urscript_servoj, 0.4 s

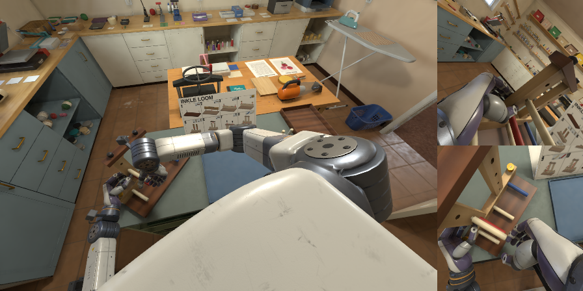R joints 46 18 -69 106 43 -92 144, 446 60 1045, -7 69 -72, 38 -65 -66, 25, tips 15 27 124, 21 67 125, 5 67 125, -13 67 122, -28 69 109. L joints -1 17 -15 83 -50 18 150, 559 115 997, 39 -91 -10, -92 -39 -2, 16, tips 17 -32 124, 20 -63 126, 5 -63 126, -12 -63 122, -27 -59 108. Torso joints 911. Base. Camera 105 -44 1611, 45 -34 -82, -61 -79 0
servoj([0.8014, 0.3087, -1.2064, 1.8467, 0.7478, -1.6101, 2.5204]) # right
rq_move(189) # right
set_thumb([0.015, 0.027, 0.124]) # right
set_index([0.021, 0.067, 0.125]) # right
set_middle([0.005, 0.067, 0.125]) # right
set_ring([-0.013, 0.067, 0.122]) # right
set_little([-0.028, 0.069, 0.109]) # right
servoj([-0.0137, 0.2918, -0.2701, 1.4523, -0.8808, 0.3156, 2.6161]) # left
rq_move(213) # left
set_thumb([0.017, -0.032, 0.124]) # left
set_index([0.020, -0.063, 0.126]) # left
set_middle([0.005, -0.063, 0.126]) # left
set_ring([-0.012, -0.063, 0.122]) # left
set_little([-0.027, -0.059, 0.108]) # left
set_torso([0.911])
set_base([0.000, 0.000, 0.0000])

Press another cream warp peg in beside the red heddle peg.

servoj([0.8191, 0.2824, -1.1975, 1.7983, 0.7577, -1.6059, 2.4996]) # right
rq_move(188) # right
set_little([-0.027, 0.070, 0.109]) # right
servoj([-0.0245, 0.2652, -0.2494, 1.4301, -0.8667, 0.3416, 2.5996]) # left
rq_move(252) # left
set_thumb([0.018, -0.061, 0.112]) # left
set_index([0.020, -0.042, 0.118]) # left
set_middle([0.005, -0.053, 0.122]) # left
set_ring([-0.012, -0.059, 0.120]) # left
set_base([0.000, 0.000, 0.0005])
